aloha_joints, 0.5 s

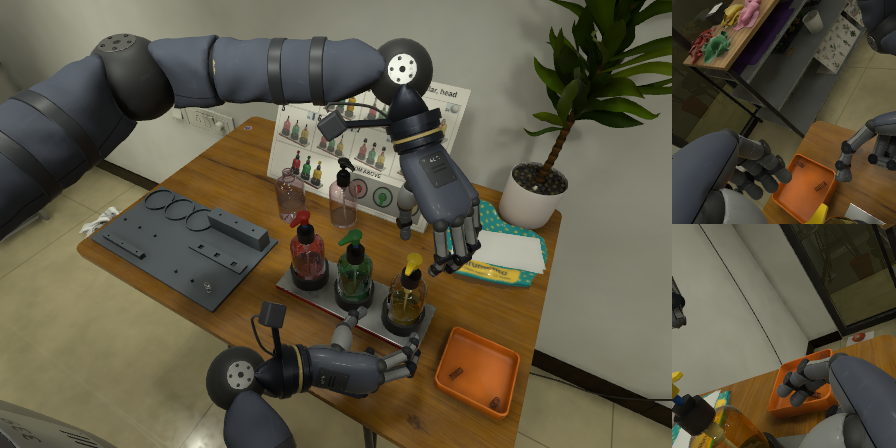R joints 5 1 -59 112 -74 -107 147, 436 -70 94, 94 -3 -35, -3 -100 0, 72, tips 15 3 124, 24 90 125, 7 90 125, -10 41 66, -21 39 60. L joints 96 12 -92 73 128 -71 -61, 501 -78 220, 0 0 -100, 45 89 0, 52, tips 15 -13 124, 21 -80 125, 4 -80 125, -13 -81 121, -28 -83 109. Torso joints 623. Base. Camera 174 -165 604, 57 39 -72, 56 -83 -1
[1.684, 0.202, -1.614, 1.275, 2.239, -1.231, -1.060, 0.54, 0.015, -0.013, 0.124, 0.021, -0.080, 0.125, 0.004, -0.080, 0.125, -0.013, -0.081, 0.121, -0.028, -0.083, 0.109, 0.085, 0.025, -1.032, 1.954, -1.289, -1.860, 2.574, 0.75, 0.015, 0.003, 0.124, 0.024, 0.090, 0.125, 0.007, 0.090, 0.125, -0.010, 0.041, 0.066, -0.021, 0.039, 0.060, 0.623, 0.000, 0.000, 0.000]

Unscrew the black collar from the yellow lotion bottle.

[1.792, 0.313, -1.746, 1.497, 2.107, -0.905, -0.537, 0.54, 0.016, -0.013, 0.124, 0.021, -0.080, 0.125, 0.004, -0.081, 0.126, -0.013, -0.081, 0.121, -0.028, -0.083, 0.109, 0.082, 0.146, -1.005, 2.044, -1.160, -1.689, 2.552, 0.75, 0.015, 0.002, 0.124, 0.024, 0.090, 0.125, 0.007, 0.090, 0.125, -0.010, 0.041, 0.065, -0.021, 0.039, 0.060, 0.622, 0.000, 0.000, 0.000]
